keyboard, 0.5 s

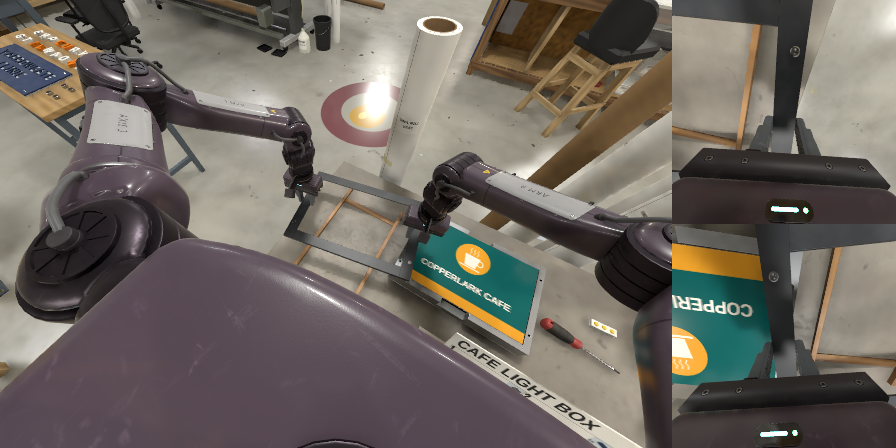R 251 630 314, 0 100 0, -93 0 37, 32. L -99 631 452, 0 100 0, -93 0 36, 32. Base. Head 32 60. Camera 1607, 0 87 49, 100 0 0

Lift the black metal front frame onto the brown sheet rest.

R> d2 s1 x32 L> d2 r1 s1 x32 B -2 11 0.5
